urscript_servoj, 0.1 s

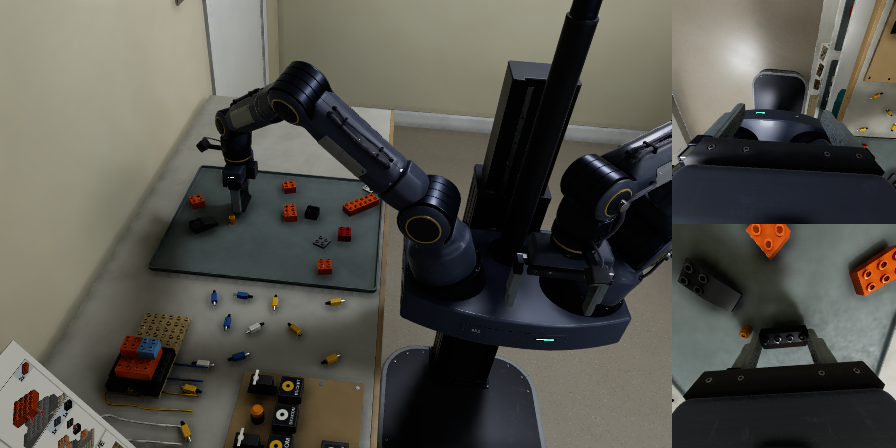R joints 101 33 -25 80 29 56 -43, -156 -652 37, 0 0 -100, -100 3 0, 63. L joints -42 20 10 100 -16 77 58, 307 -21 264, 0 0 -100, 0 -100 0, 110. Torso joints 480. Base. Camera 945 -304 906, -77 -7 -64, -12 99 4
servoj([1.7695, 0.5673, -0.4411, 1.3924, 0.5052, 0.9694, -0.7447]) # right
rq_move(109) # right
servoj([-0.7376, 0.3460, 0.1702, 1.7416, -0.2771, 1.3498, 1.0070]) # left
rq_move(0) # left
set_torso([0.480])
set_base([0.000, 0.000, 0.0000])

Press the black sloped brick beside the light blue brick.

servoj([1.7353, 0.5150, -0.4585, 1.4033, 0.4762, 1.0041, -0.7084]) # right
rq_move(132) # right
set_base([0.000, 0.000, 0.0006])
